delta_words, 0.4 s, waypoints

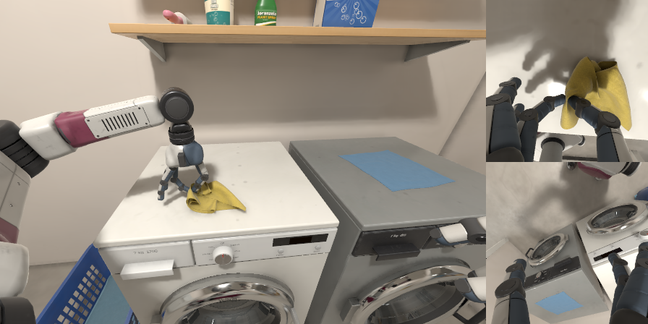R 283 161 67, 5 99 16, -95 0 32, 126, tips 0 -76 145, 23 103 129, 0 74 147, -23 103 129. L -150 319 428, 0 100 0, 99 0 14, 1, tips 0 11 144, 23 -77 145, 0 -8 145, -23 -78 145. Camera 1211, 0 48 88, 100 0 0

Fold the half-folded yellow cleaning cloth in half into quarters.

R right 0t500500500i500500500m500500500r500499501 L left 9 down 12 near 1 tipaway 0 close 1t500493497i500499500m500509497r500499500
